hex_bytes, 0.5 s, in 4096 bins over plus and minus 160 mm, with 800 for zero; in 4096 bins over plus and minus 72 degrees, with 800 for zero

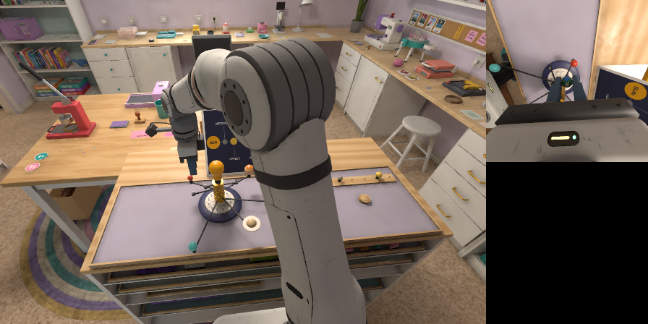R -152 489 509, 0 100 1, -17 -1 99, 20. Base. Camera 658, 0 67 74, 100 0 0

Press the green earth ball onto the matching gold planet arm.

85D61B907800800800DE1800800800
